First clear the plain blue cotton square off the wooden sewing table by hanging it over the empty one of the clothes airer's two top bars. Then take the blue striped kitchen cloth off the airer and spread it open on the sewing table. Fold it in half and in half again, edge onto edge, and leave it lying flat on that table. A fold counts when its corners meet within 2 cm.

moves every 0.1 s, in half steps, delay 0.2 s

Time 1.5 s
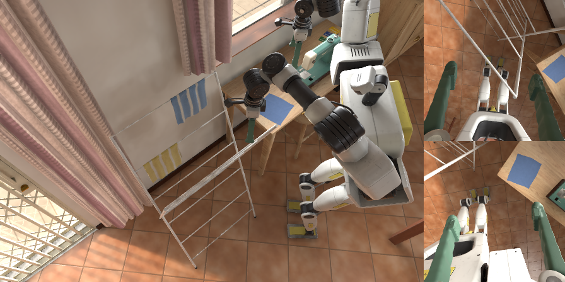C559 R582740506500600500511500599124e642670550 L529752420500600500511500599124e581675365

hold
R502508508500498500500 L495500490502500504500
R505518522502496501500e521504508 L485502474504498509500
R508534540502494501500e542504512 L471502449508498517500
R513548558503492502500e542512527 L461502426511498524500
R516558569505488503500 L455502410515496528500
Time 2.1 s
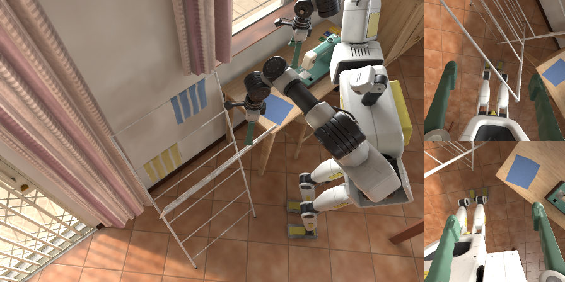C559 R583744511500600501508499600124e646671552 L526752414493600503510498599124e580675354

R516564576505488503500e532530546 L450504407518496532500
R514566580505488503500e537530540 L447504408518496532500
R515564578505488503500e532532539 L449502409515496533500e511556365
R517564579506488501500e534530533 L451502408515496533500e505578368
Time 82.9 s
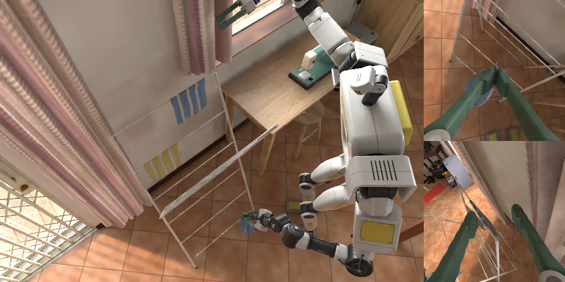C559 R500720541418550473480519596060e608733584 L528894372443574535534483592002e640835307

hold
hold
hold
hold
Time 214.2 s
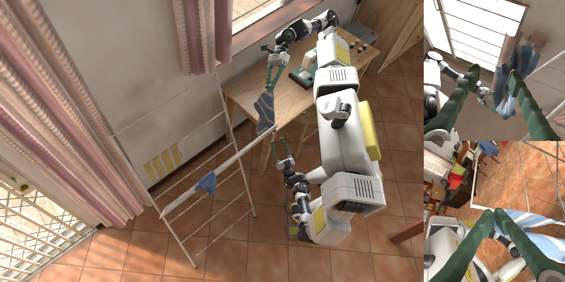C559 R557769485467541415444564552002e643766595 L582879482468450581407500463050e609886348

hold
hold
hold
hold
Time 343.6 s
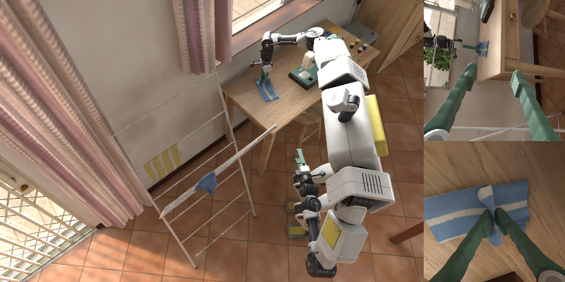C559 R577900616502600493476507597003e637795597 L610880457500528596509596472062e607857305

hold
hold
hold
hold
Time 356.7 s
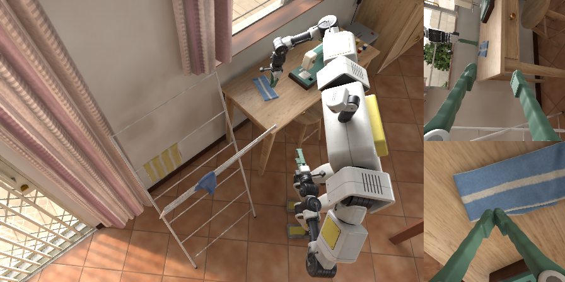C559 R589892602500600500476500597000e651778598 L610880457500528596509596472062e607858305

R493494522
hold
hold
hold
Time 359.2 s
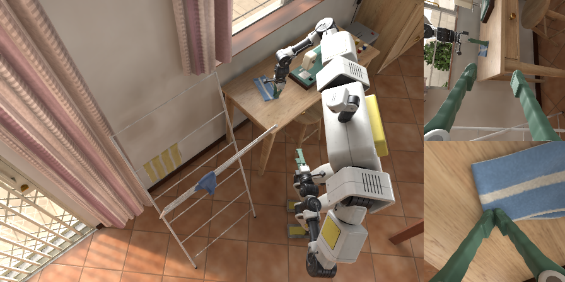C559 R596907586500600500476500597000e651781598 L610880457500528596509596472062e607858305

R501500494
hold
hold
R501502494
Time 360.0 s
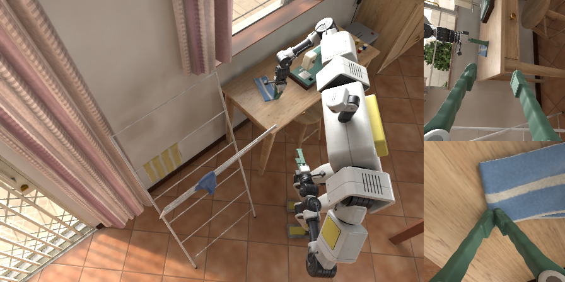C559 R597907582500600500476500597000e651781598 L610880457500528596509596472062e607858305

R496452507
R479452534
R457468558
R442482577
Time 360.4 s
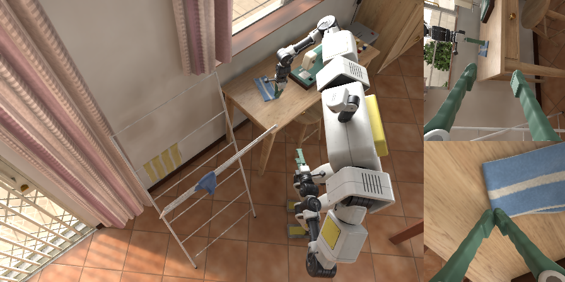C559 R596900583500600500476500597000e652778598 L610879457500528596509596472062e607858305

R439492582
R440496585
R438496584
R439496582
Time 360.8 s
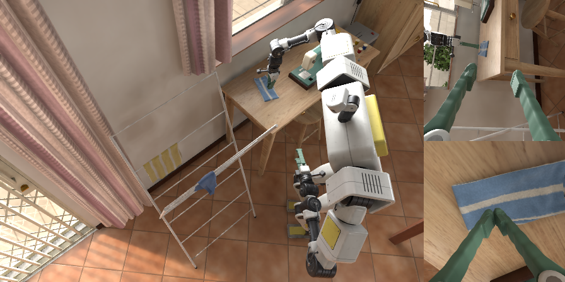C559 R582897602500600499476501597000e646785598 L610880457500528596509596472062e607858305

R440496580
R448502571
R458512556
R472526534
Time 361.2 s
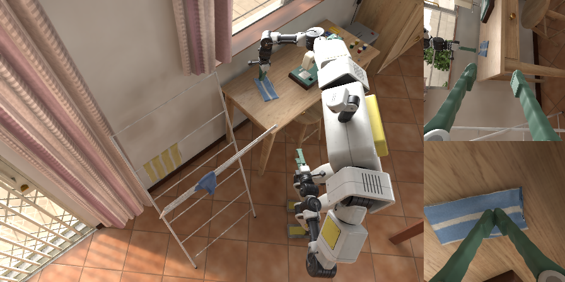C559 R571896617500600498476502597000e637795597 L610880457500528596509596472062e607858305

R483538515e470518491
R490538505
R493530503
R496526500
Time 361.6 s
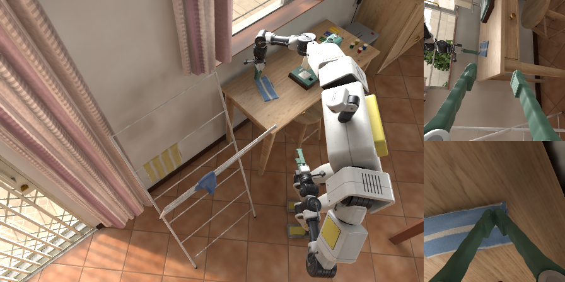C559 R566902623500600499476501597000e626801594 L610880457500528596509596472062e607858305

R496524500
R498516499
R500504500
R500480500
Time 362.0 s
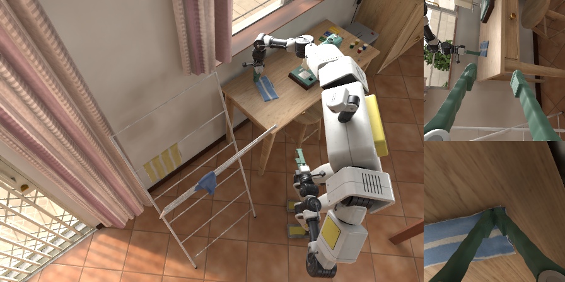C559 R565908623500600500476501597000e624805593 L610880457500528596509596472062e607858305

R503460502
R522456509
R545464519
R561480524
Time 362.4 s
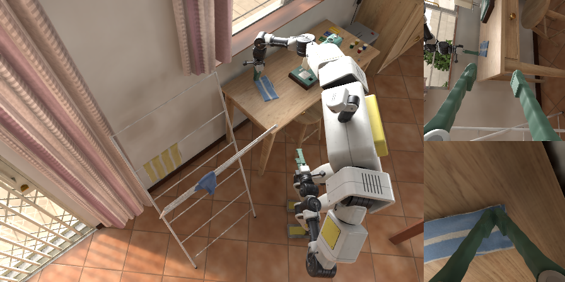C559 R567901624500600500476500597000e627801594 L610880457500528596509596472062e607858305

R566494527
R554506522
R540516516
R522524509
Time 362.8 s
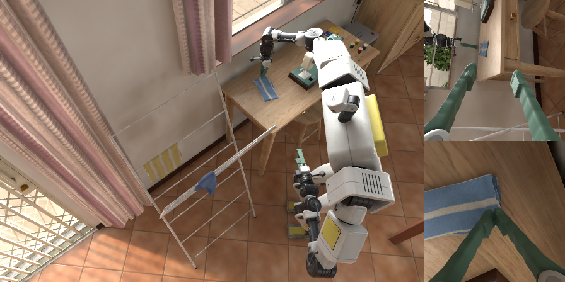C559 R578898629500600500476500597000e636796597 L610880457500528596509596472062e607858305

R510528504
R502532501
R500530500
R500518500
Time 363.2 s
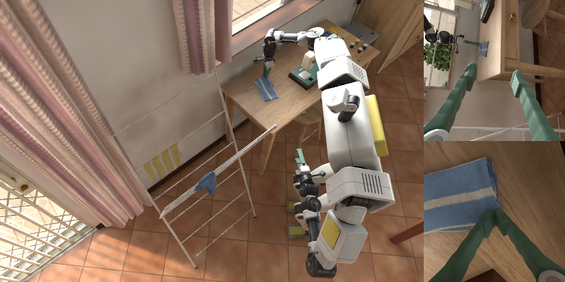C559 R582905631500600500476500597000e638796597 L610880457500528596509596472062e607858305

R500504500
R500478500
R499452497500500500515
R499434487
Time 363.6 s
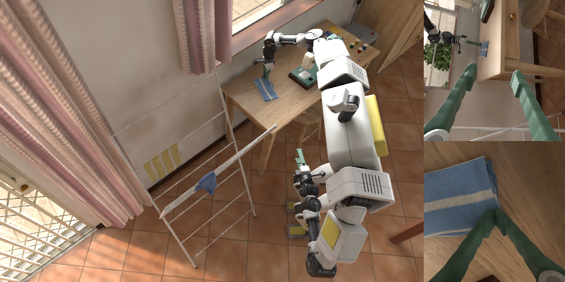C559 R582905631500600500476500597000e638796597 L610880457500528596509596472062e607858305

R497424475500500500540
R494424456500500500540
R495430445498500499540
R494446449498500499536
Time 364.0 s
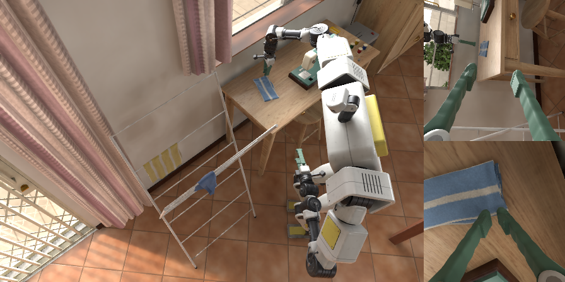C559 R582890625500600501476499597024e643787598 L610880457500528596509596472062e607858305

R495460464
R497480479
hold
R500500500
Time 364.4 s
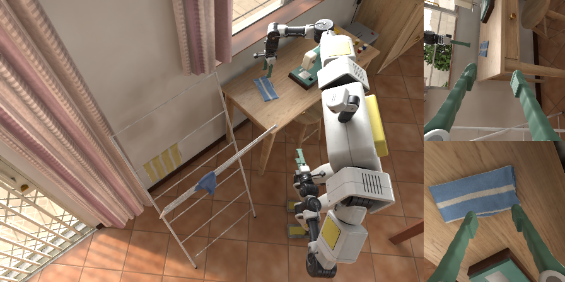C559 R581881617500600501476499597060e646783598 L610880457500528596509596473062e607858305

hold
R501500498500500500490
R504510482
R511522464500500500471
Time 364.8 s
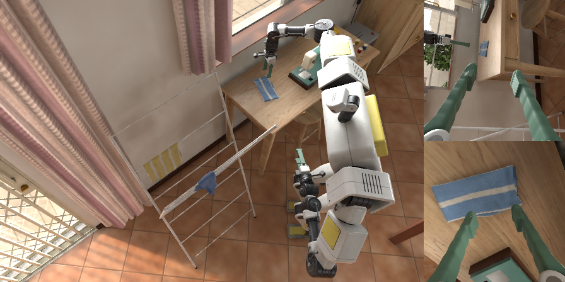C559 R581881617500600500476500597060e646783598 L610880457500528596509596472062e607858305

R521536444
R526544429499500502465
R528548418
R528550418498500499480
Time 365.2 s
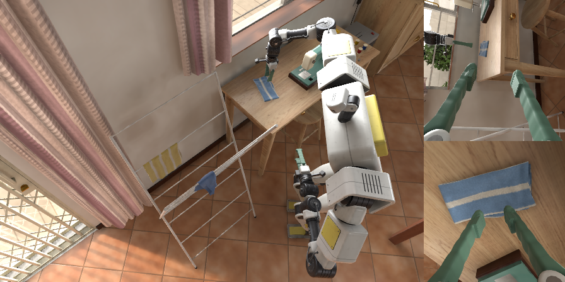C559 R584888605500600501476499597020e649780598 L610880457500528596509596472062e607858305

R524546432498500499500
R517542447
R513540464
R508538476
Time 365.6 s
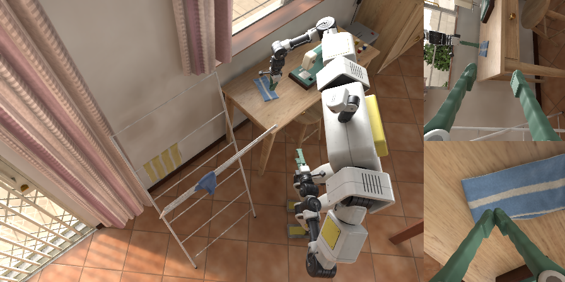C559 R589898591500600500476500597000e650781598 L610880457500528596509596472062e607858305

R505536484
R502534489
R500524496
R501508498
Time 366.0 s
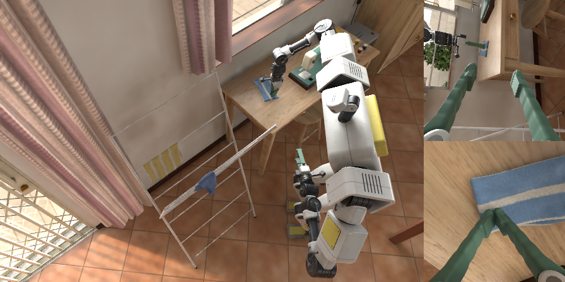C559 R591906586500600500476500597000e648785598 L610880457500528596509596472062e607858305

R502500497
R504498490
R503500488
R503500488
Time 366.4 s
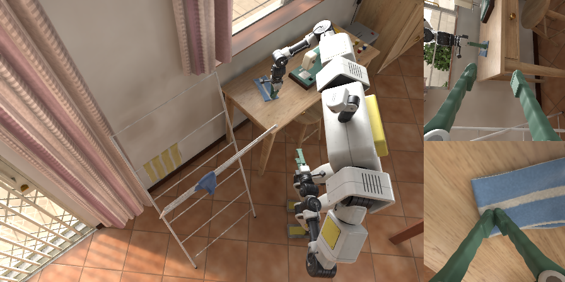C559 R591907585500600500476500597000e648785598 L610880457500528596509596472062e607858305

R501500487
R503500488
R503500492
hold
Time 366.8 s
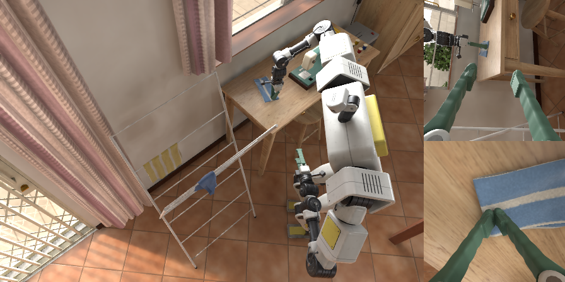C559 R592907583500600500476500597000e648785598 L610880457500528596509596472062e607858305

hold
R498500503
R499500506
R497500508
R497500508
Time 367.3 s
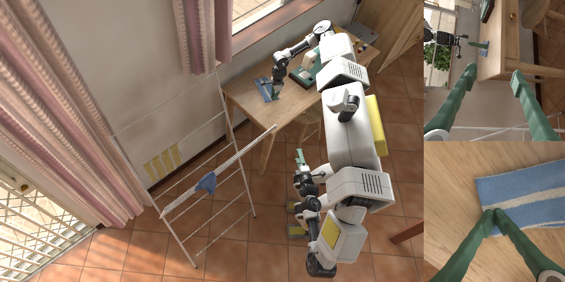C559 R592907583500600500476500597000e648785598 L610880457500528596509596472062e607858305

hold
hold
hold
R501476503
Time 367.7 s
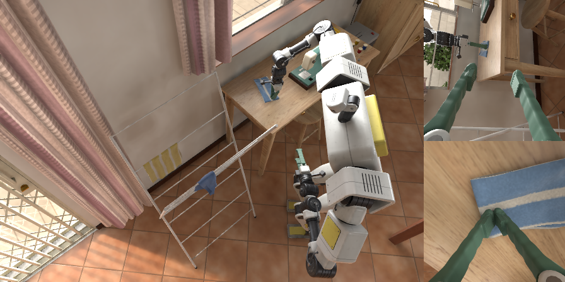C559 R591907584500600500476500597000e648785598 L610880457500528596509596472062e607858305

R501456510502498501516
R499456539503488502500
R499472570505478503533
R497486591507472504500
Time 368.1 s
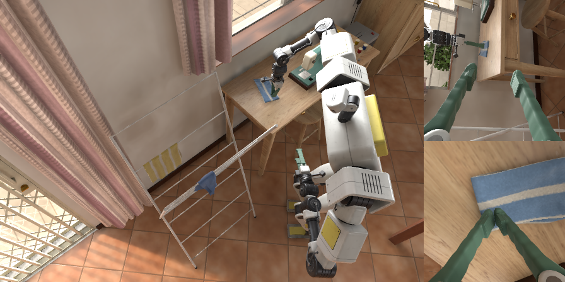C559 R591900588499600502472498596011e650780598 L610879457500528596509596473062e607858305

R498494598508470503525
R497496595510470504500e507496500
R498498586510472504515
R497498569507478504500
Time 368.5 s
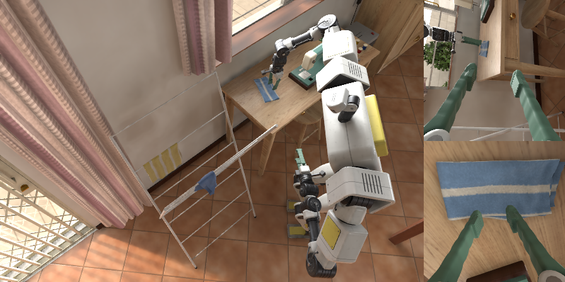C559 R591898608496600506452493587049e652776598 L610880457500528596509596472062e607858305

R501500548505484503500
R498500525503492502500
hold
R500498500
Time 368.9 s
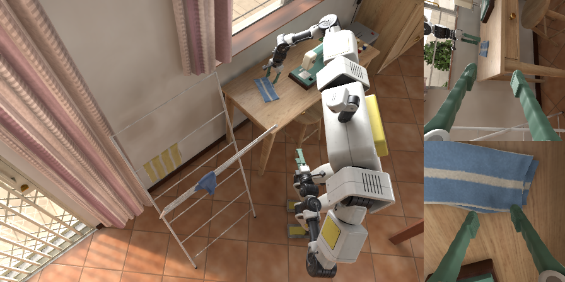C559 R591898619493599509442489580056e653776598 L610880457500528596509596472062e607858305

hold
R496500500500502500487
R479502496498508499500
R459502493495516497463
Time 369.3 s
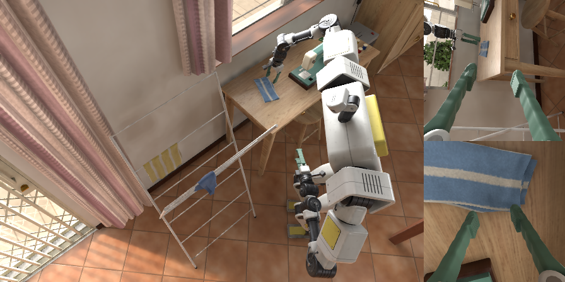C559 R591898619493599509442489580056e653776598 L610880457500528596509596472062e607858305

R438502489492524495500
R425504488490528494462
R428508488492528495500
R439512488493524496500
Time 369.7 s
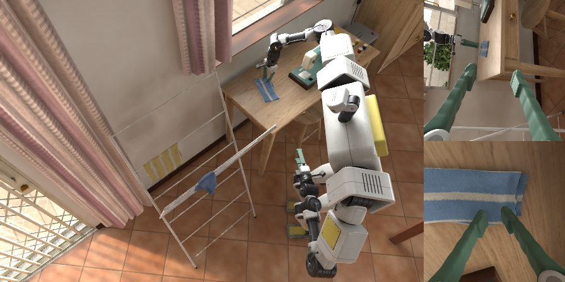C559 R578898617497600504456495590010e643789598 L610880457500528596509596472062e607858305

R458520492496514495500
R474528496498508496500
R486534500
R492532502
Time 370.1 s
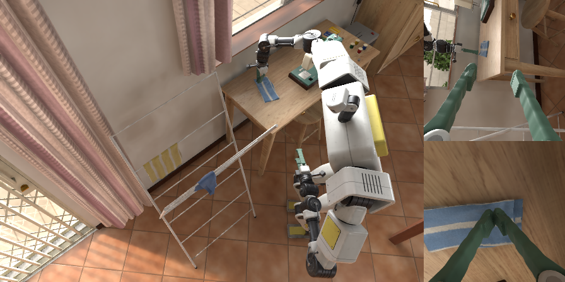C559 R568902615500600499467501594000e632800595 L610880457500528596509596472062e607858305

R497520501
R500508500
R501500503
R500500507
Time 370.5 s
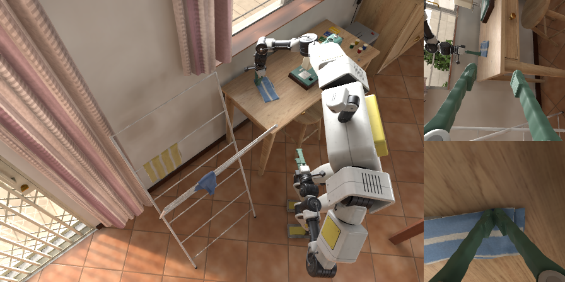C559 R567907615500600500468500595000e630803594 L610880457500528596509596472062e607858305

R499500509
R500500507
hold
hold
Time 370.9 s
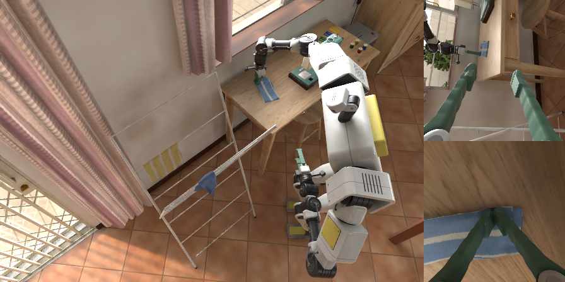C559 R567907617500600500467500595000e629803594 L610880457500528596509596472062e607858305

hold
R501502503
R501504506
R500502507
R499500506
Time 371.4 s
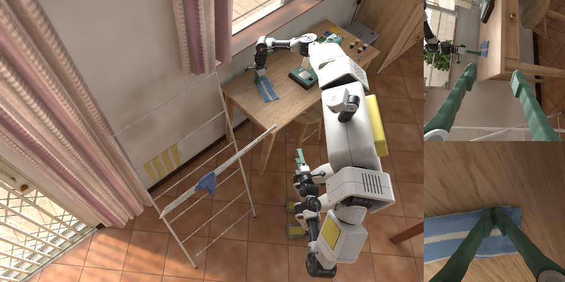C559 R567907617500600500468500595000e629803594 L610880457500528596509596472062e607858305

R500500504
hold
hold
R499502502
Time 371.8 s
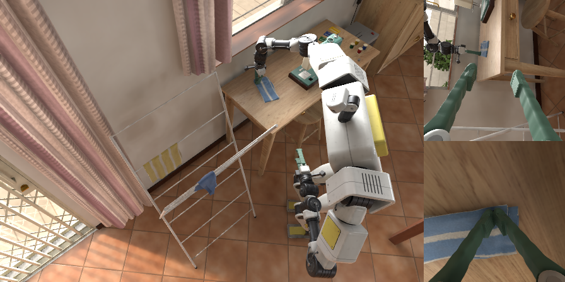C559 R567907618500600500468500595000e629803594 L610880457500528596509596472062e607858305

R501504503
R500502504
R500500507
hold
hold
